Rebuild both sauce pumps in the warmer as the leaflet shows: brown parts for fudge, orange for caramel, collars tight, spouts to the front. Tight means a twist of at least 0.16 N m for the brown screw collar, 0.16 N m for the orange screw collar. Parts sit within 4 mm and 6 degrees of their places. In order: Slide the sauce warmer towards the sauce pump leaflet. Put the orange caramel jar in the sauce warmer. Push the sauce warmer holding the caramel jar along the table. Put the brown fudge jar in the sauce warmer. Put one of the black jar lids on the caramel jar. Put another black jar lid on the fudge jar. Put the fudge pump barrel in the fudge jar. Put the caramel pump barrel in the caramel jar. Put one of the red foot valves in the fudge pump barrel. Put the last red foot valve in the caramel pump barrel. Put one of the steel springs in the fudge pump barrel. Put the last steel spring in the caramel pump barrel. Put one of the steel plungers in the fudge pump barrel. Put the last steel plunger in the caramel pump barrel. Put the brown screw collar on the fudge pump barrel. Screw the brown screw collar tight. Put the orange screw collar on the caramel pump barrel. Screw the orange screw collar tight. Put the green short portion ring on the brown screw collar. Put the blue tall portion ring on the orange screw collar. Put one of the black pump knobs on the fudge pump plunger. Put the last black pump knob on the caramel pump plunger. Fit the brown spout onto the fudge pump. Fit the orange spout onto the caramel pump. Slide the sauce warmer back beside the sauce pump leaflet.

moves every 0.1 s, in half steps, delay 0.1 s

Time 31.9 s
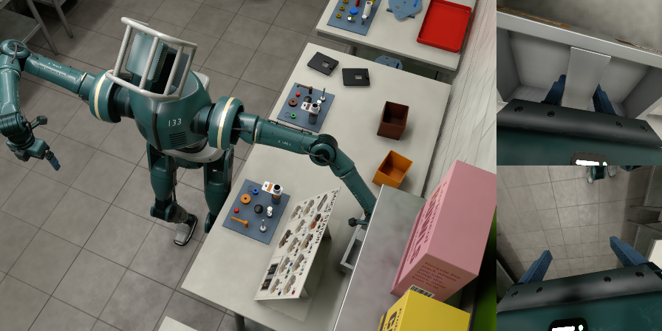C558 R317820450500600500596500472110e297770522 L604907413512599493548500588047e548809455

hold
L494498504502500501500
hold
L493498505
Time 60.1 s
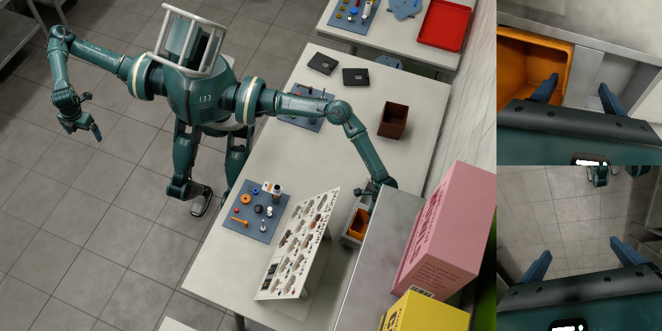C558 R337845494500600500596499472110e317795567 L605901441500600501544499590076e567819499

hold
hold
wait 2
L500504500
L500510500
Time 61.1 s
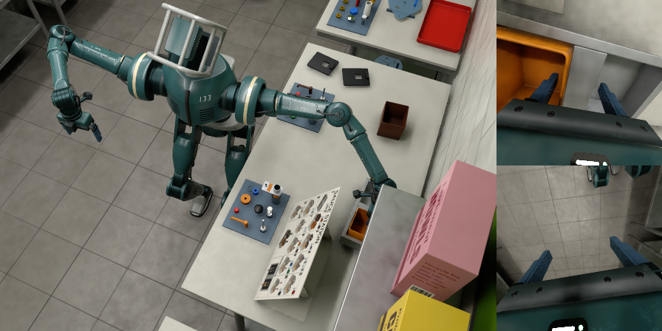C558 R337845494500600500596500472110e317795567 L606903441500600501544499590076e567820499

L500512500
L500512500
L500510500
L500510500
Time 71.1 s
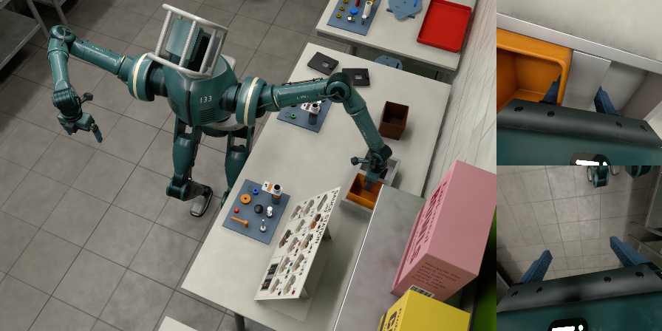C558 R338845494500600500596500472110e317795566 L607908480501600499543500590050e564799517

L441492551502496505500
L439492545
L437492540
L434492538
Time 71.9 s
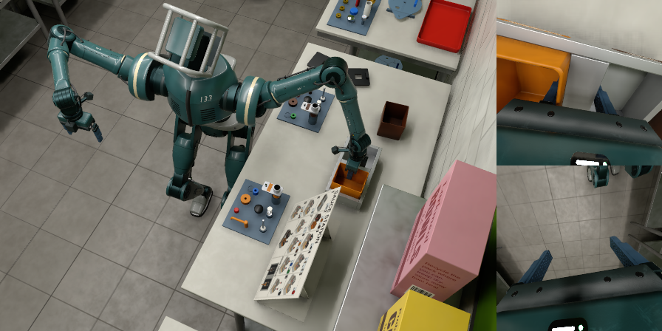C558 R338845494500600500596500472110e317795567 L590908492502600499541500591050e558788521

L421490527
L426490527501496507500
L423490528
L422490525
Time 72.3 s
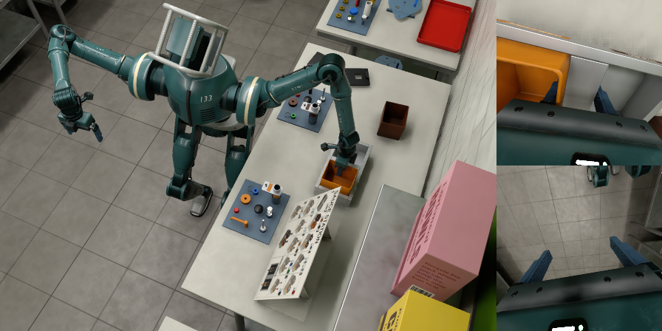C558 R338845494500600500596500472110e317795567 L579908496502600499541500591050e555784519

L422490525
L423490524501496507500
L423490524
L421490523
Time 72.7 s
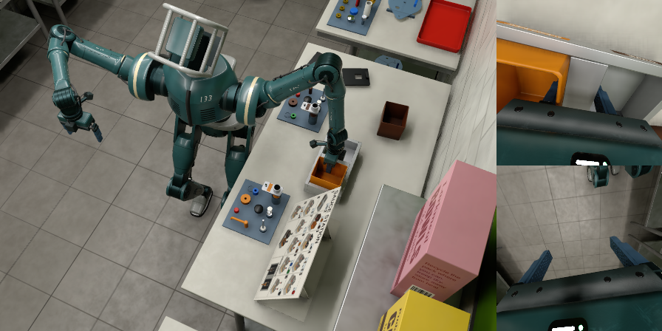C558 R338845494500600500596500472110e317795567 L571908499502600499540500591049e552781516

L428492522
L443492516
L453492512
L466492510
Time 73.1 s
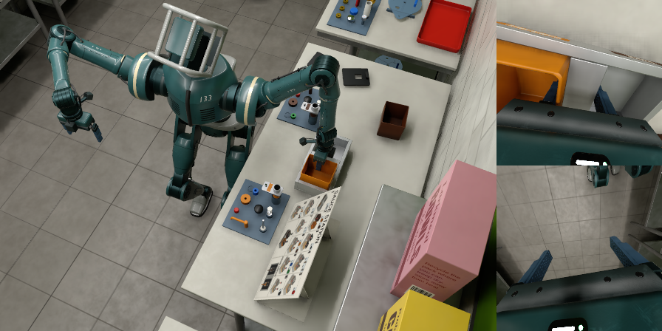C558 R337845494500600500596500472110e317795567 L561908502501600500540500591050e549778511

hold
hold
hold
L477492506500498504500
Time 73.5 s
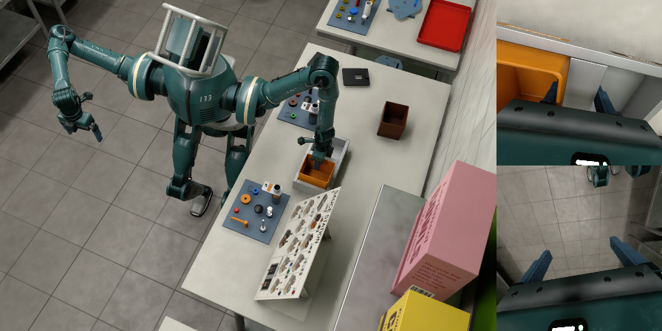C558 R337845494500600500596500472110e317795567 L559908502501600500540500592050e549778511

L479492505
hold
hold
hold
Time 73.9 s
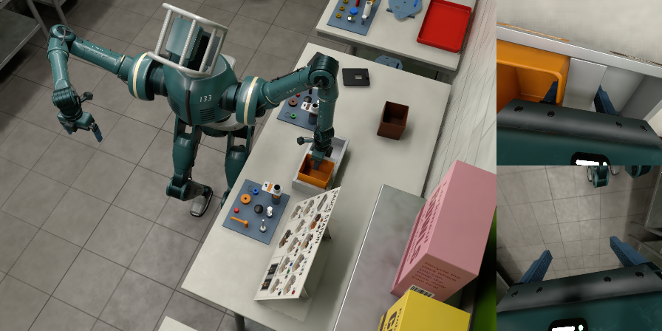C558 R337845494500600500596500472110e317795567 L559908502500600500540500592050e549778510

hold
hold
hold
hold
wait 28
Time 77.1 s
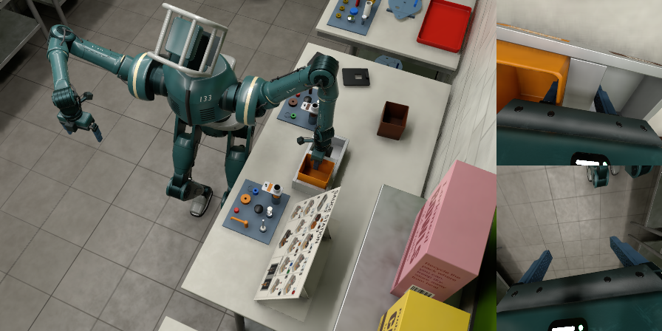C558 R337845494500600500596500472110e317795567 L559908502500600500540500592050e549778511

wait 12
L489496504501498503522
L494498504
L502498501
L506502501
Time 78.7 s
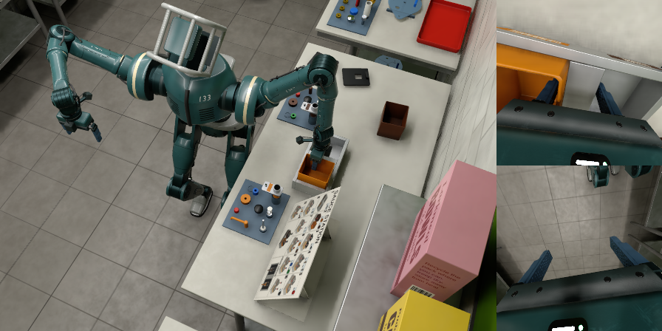C558 R337845495500600500596499472110e317795567 L558907503499600501539500592072e549778512

hold
hold
L500500500
hold
L500498500
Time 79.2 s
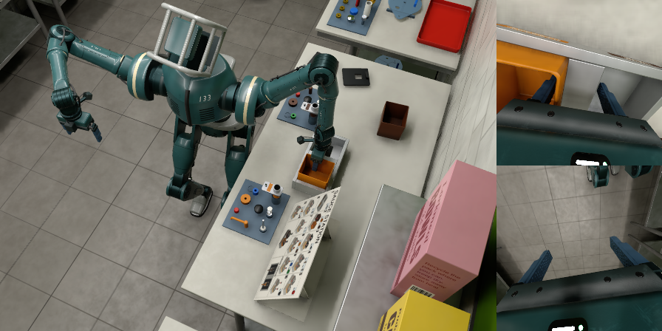C558 R337845494500600500596500472110e317795567 L559908503499600500539500592072e550778512

L502486501
L503470499
L506446496
L509444496e464466553
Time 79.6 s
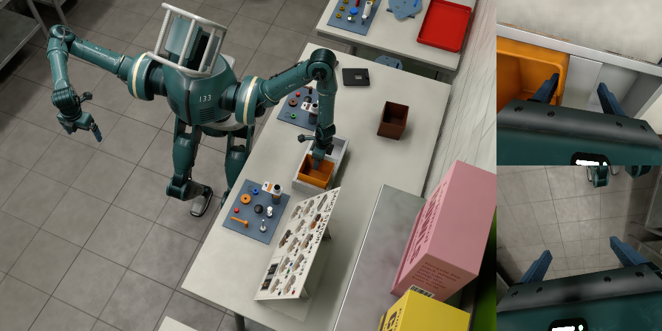C558 R337845494500600500596500472110e317795567 L559901503499600500539500592072e545774519

L505468498
hold
hold
hold
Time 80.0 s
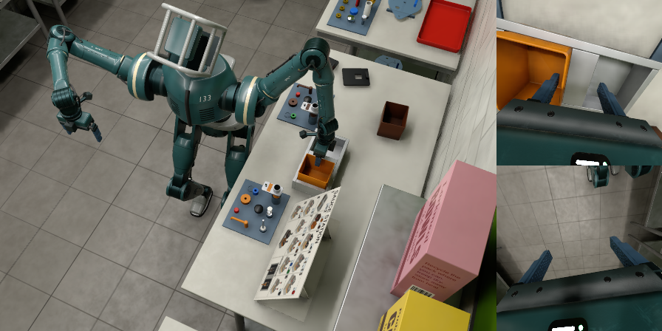C558 R337845494500600500596500472110e317795567 L560897502499600500539500592072e543772523

hold
R500490500e500490500 L500492500e500490500
R500476500e500476500 L500476500e500476500
R500460500e500462500 L500460500e497462501
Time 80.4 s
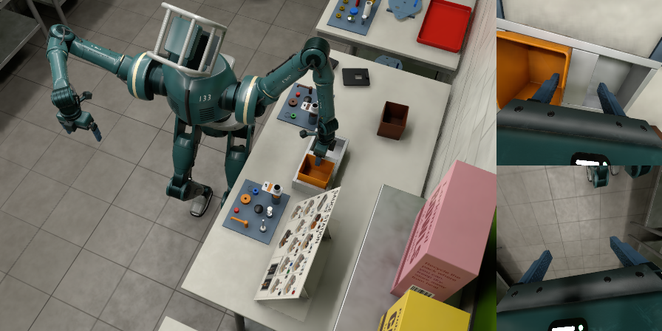C558 R337842494500600500596500472110e317793567 L560894503499600500539500592072e543769523

R500450500e502456501 L500450500e495454506
R500450500e502454501 L500450500e495454502
R500454500e500456500 L498454499e499456497
R500456500e500456500 L498456499e501458498
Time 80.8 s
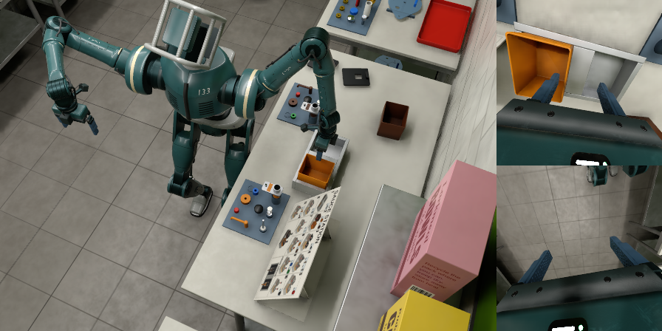C558 R337832495500600500596500472110e317783567 L560884502499600500539500592072e542759524

R500458500e500456500 L500456500e502458501
R500464500e500458500 L499464502e505462498
R500476500e498468499 L500476500e509472491
L500492500
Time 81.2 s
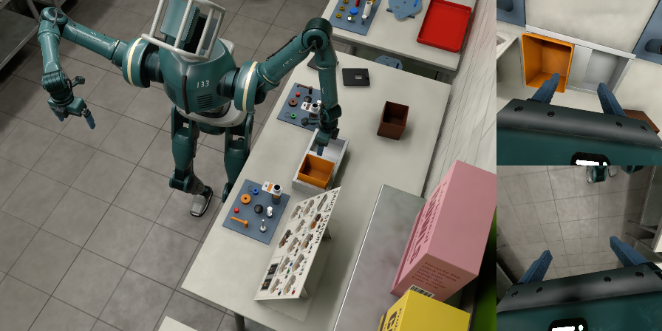C558 R337824495500600499596500472110e317775567 L560876503499600500539500592072e542752524

hold
hold
hold
hold
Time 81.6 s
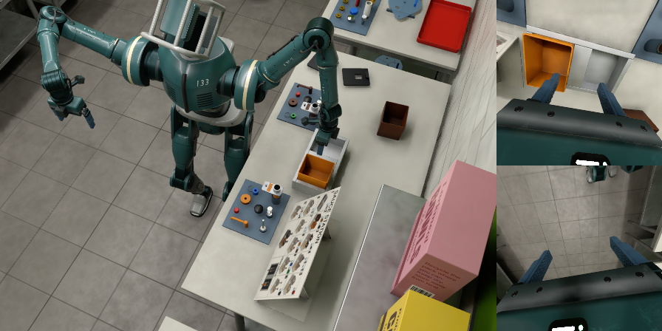C558 R337824495500600500596499472110e317774567 L560876503499600500539500592072e543750523

L508500506500494500464
L516502513500488500500
L529502522500480500500
L542502528500472500500
